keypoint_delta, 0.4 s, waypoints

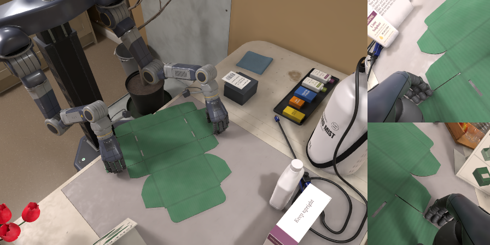R -314 950 607, -5 99 11, 39 12 -91, 46, tips 15 16 124, 21 76 125, 4 77 125, -12 78 122, -27 80 109. L 69 950 772, -4 99 10, -40 -11 91, 47, tips 15 -16 124, 21 -78 125, 4 -78 125, -12 -78 122, -27 -80 109. Base. Camera 1719, -5 76 64, 100 6 0

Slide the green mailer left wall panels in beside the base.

R481502490487499499505500498t500500500i500502500m500501500r500500500l500500500 L461503529491498495499499509t500500500i500501500m500500500r500500500l500500500 B500500500
